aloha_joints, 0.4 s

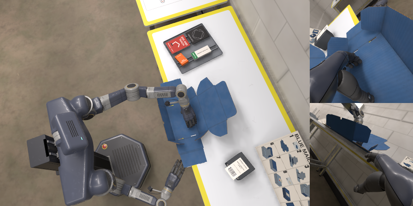R joints 94 3 -54 82 88 -83 -95, 449 -242 717, 53 50 -68, 50 46 73, 86, tips 13 25 128, 24 128 112, 6 126 122, -15 129 111, -33 115 95. L joints 6 73 -53 34 85 -81 -71, 623 24 818, 1 -1 -100, -1 100 -1, 88, tips 15 5 124, 21 -98 125, 5 -99 126, -13 -99 121, -32 -97 107. Torso joints 466. Base. Camera 446 -359 2353, 1 34 -94, 94 -32 -10
[0.111, 1.273, -0.921, 0.598, 1.480, -1.409, -1.235, 0.92, 0.015, 0.005, 0.124, 0.021, -0.098, 0.125, 0.005, -0.099, 0.126, -0.013, -0.099, 0.121, -0.032, -0.097, 0.107, 1.639, 0.061, -0.937, 1.429, 1.531, -1.454, -1.661, 0.90, 0.013, 0.025, 0.128, 0.024, 0.128, 0.112, 0.006, 0.126, 0.122, -0.015, 0.129, 0.111, -0.033, 0.115, 0.095, 0.466, 0.000, 0.000, 0.000]

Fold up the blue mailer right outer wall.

[0.097, 1.275, -0.938, 0.574, 1.461, -1.413, -1.234, 0.89, 0.015, 0.004, 0.124, 0.021, -0.098, 0.125, 0.002, -0.094, 0.125, -0.013, -0.100, 0.122, -0.032, -0.098, 0.105, 1.539, 0.186, -0.952, 1.532, 1.586, -1.366, -1.477, 0.90, 0.013, 0.025, 0.128, 0.023, 0.128, 0.111, 0.006, 0.126, 0.122, -0.015, 0.129, 0.111, -0.033, 0.116, 0.093, 0.465, 0.000, 0.000, 0.000]
